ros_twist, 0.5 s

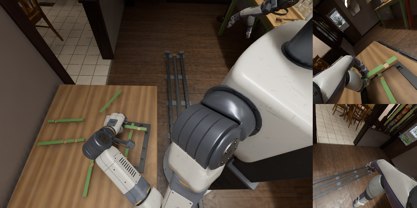R 337 -465 279, 0 0 -100, 100 0 0, 96, tips 15 -12 123, 21 106 124, 4 106 125, -13 107 122, -28 104 102. L 354 296 85, 11 -16 -98, -65 73 -19, 8, tips 15 -36 123, 23 -59 125, 6 -59 124, -10 -43 56, -22 -41 51. Base. Camera 64 361 733, 38 -35 -86, -64 -76 3

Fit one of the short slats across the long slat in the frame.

right_twist: {linear: {x: 0.000, y: 0.000, z: 0.000}, angular: {x: 0.00, y: 0.00, z: 0.00}}
right_gripper: {position: 0.096}
right_thumb: {thumb_x: 0.000, thumb_y: 0.000, thumb_z: 0.000}
right_index: {index_x: 0.000, index_y: 0.000, index_z: 0.000}
right_middle: {middle_x: 0.000, middle_y: 0.000, middle_z: 0.000}
right_ring: {ring_x: 0.000, ring_y: 0.000, ring_z: 0.000}
right_little: {little_x: 0.000, little_y: 0.000, little_z: 0.000}
left_twist: {linear: {x: 0.001, y: 0.000, z: -0.041}, angular: {x: 0.00, y: 0.01, z: 0.00}}
left_gripper: {position: 0.000}
left_thumb: {thumb_x: 0.000, thumb_y: 0.000, thumb_z: 0.000}
left_index: {index_x: 0.000, index_y: 0.000, index_z: 0.000}
left_middle: {middle_x: 0.000, middle_y: 0.000, middle_z: 0.000}
left_ring: {ring_x: 0.000, ring_y: 0.000, ring_z: 0.000}
left_little: {little_x: 0.000, little_y: 0.000, little_z: 0.000}
cmd_vel: {linear: {x: 0.000, y: 0.000}, angular: {z: 0.000}}
